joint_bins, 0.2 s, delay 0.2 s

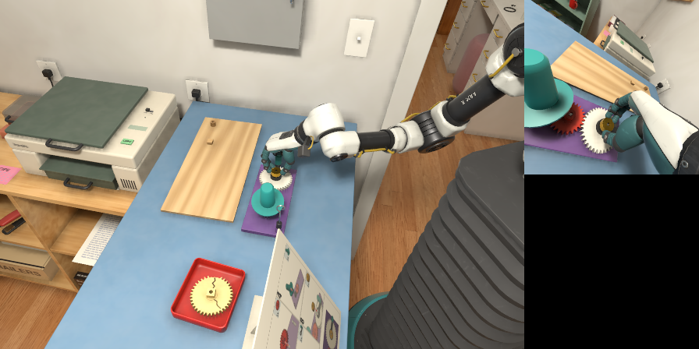R joints -1 25 107 -2 -77 48, 429 -414 57, 4 -1 -100, 76 -65 3, 21, tips 15 29 124, 24 66 125, 6 63 125, -10 42 56, -22 41 51. Torso joints 441. Base. Camera 700 273 783, -22 -67 -71, -95 30 2

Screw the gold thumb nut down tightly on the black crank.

137 122 118 117 115 147 16 128 128 128 128 128 128 128 128 128 128 128 128 128 128 128 128 128 128 128
